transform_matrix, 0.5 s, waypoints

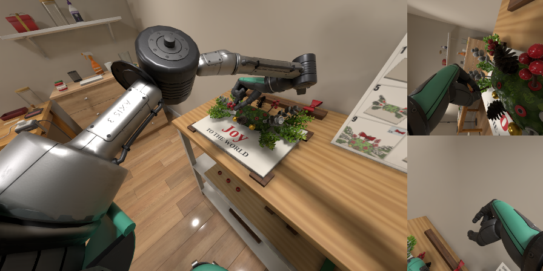R 679 146 1197, 50 8 -86, 85 13 51, 11, tips 15 29 124, 15 65 125, 6 44 74, -10 40 66, -21 39 59. L 627 233 896, -37 55 -75, -61 -75 -25, 0, tips 15 -38 124, 17 -53 126, 7 -44 68, -10 -41 61, -22 -40 55. Base. Head 34 28. Camera 200 51 1170, 57 49 -66, 54 -83 -16
right matrix: -0.159 0.850 0.502 0.679 0.987 0.134 0.084 0.146 0.004 0.509 -0.861 1.197; gripper: 0.011; thumb: 0.015 0.029 0.124; index: 0.015 0.065 0.125; middle: 0.006 0.044 0.074; ring: -0.010 0.040 0.066; little: -0.021 0.039 0.059
left matrix: 0.698 -0.614 -0.368 0.627 -0.365 -0.748 0.555 0.233 -0.616 -0.253 -0.746 0.896; gripper: 0.000; thumb: 0.015 -0.038 0.124; index: 0.017 -0.053 0.126; middle: 0.007 -0.044 0.068; ring: -0.010 -0.041 0.061; little: -0.022 -0.040 0.055
base: 0.000 0.000 0.000
head: 0.593 0.489

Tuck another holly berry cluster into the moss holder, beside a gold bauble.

right matrix: -0.159 0.850 0.502 0.679 0.987 0.135 0.084 0.147 0.003 0.509 -0.861 1.197; middle: 0.007 0.043 0.074; ring: -0.010 0.040 0.065
left matrix: 0.671 -0.605 -0.429 0.628 -0.294 -0.748 0.596 0.230 -0.681 -0.274 -0.679 0.894; thumb: 0.016 -0.042 0.123; index: 0.017 -0.049 0.124; little: -0.021 -0.040 0.055
